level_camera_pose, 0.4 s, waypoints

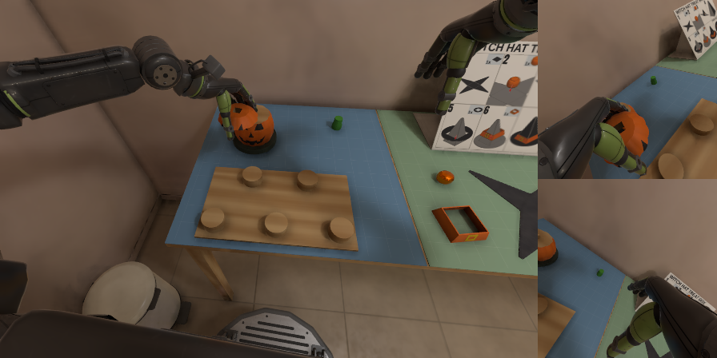R 288 217 375, 0 100 0, 15 0 99, 96, tips 15 -12 123, 21 106 124, 4 106 125, -13 107 122, -28 104 102. L -67 354 463, 31 95 -8, -45 8 -89, 89, tips 14 8 124, 21 -99 126, 4 -94 125, -13 -91 121, -28 -93 108. Base. Camera 513, 0 79 62, 100 0 0
R572554344500600500515500599096t500500500i500500500m500500500r500500500l500500500 L483589366531595492455508411089t500500500i500500500m500500500r500500500l500500500 B500500500

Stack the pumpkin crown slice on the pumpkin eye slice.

L489588383532595496467507406073t500491502i498507501m500504500r501500501l500499499
